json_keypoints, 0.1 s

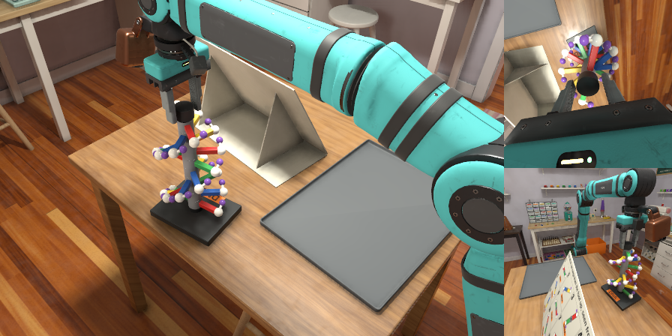R 786 204 1041, 0 0 -100, -25 97 0, 50. Camera 107 462 1524, 64 -39 -66, -52 -86 0
{"arm": {"points": [786.0, 204.6, 1161.0, 794.7, 170.5, 1041.1, 777.1, 237.7, 1040.9]}}

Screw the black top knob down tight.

{"arm": {"points": [786.3, 204.8, 1160.5, 811.7, 180.4, 1040.7, 761.1, 228.1, 1040.4]}}
